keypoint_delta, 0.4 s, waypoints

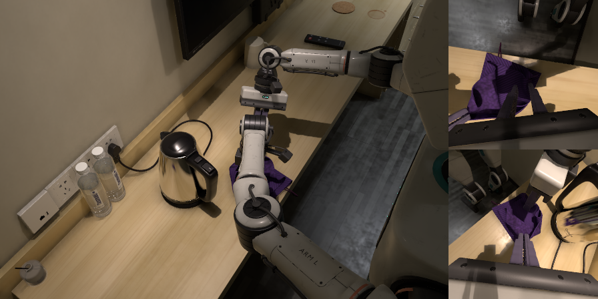R 42 911 821, -19 87 -45, -98 -21 1, 3. L 25 957 685, -4 100 1, -27 0 -96, 29. Camera 1739, -4 75 66, 100 5 0

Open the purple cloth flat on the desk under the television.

R500500500505500500496498500 L494460484520499497500499500
